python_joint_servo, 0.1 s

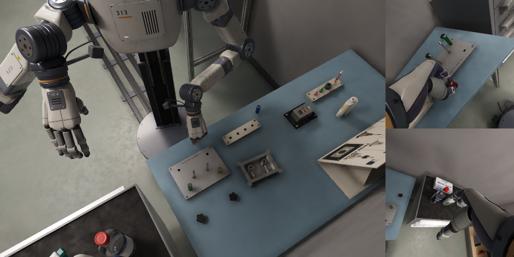R joints 86 32 -45 107 60 -115 53, 544 -154 550, 0 0 -100, 100 0 0, 96, tips 15 -12 123, 21 106 124, 4 106 125, -13 107 122, -28 104 102. L joints -5 31 -44 121 -12 -73 56, 371 129 54, 1 0 -100, -100 -3 -1, 5, tips 15 -34 124, 16 -62 125, 7 -45 63, -10 -42 56, -22 -42 51. Torso joints 859. Base. Camera 907 81 1156, -47 4 -88, 15 99 -4
right.servo_j([1.493, 0.565, -0.788, 1.860, 1.042, -2.010, 0.932])
right.gripper.move(0.096)
right.move_thumb(0.015, -0.012, 0.123)
right.move_index(0.021, 0.106, 0.124)
right.move_middle(0.004, 0.106, 0.125)
right.move_ring(-0.013, 0.107, 0.122)
right.move_little(-0.028, 0.104, 0.102)
left.servo_j([-0.080, 0.539, -0.775, 2.114, -0.218, -1.275, 0.986])
left.gripper.move(0.005)
left.move_thumb(0.015, -0.034, 0.124)
left.move_index(0.016, -0.062, 0.125)
left.move_middle(0.007, -0.045, 0.063)
left.move_ring(-0.010, -0.042, 0.056)
left.move_little(-0.022, -0.042, 0.051)
torso.move(0.859)
base.move(0.000, 0.000, 0.000)

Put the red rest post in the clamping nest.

right.servo_j([1.491, 0.566, -0.788, 1.860, 1.041, -2.008, 0.931])
left.servo_j([-0.046, 0.522, -0.775, 2.160, -0.203, -1.364, 0.981])
left.gripper.move(0.000)
left.move_thumb(0.017, -0.045, 0.120)
left.move_index(0.018, -0.051, 0.121)
left.move_ring(-0.011, -0.042, 0.056)
left.move_little(-0.021, -0.042, 0.051)
